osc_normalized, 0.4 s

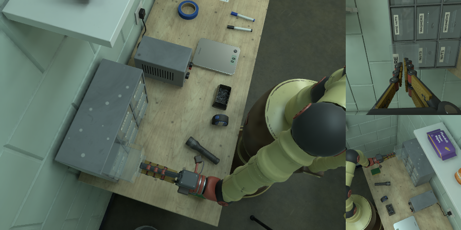R 552 388 251, 100 0 0, 0 0 -100, 2. Camera 444 487 1114, 8 -33 -94, -95 -30 2

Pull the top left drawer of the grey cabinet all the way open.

[-0.161, 0.001, -0.002, -0.001, 0.006, -0.003, 1.00]
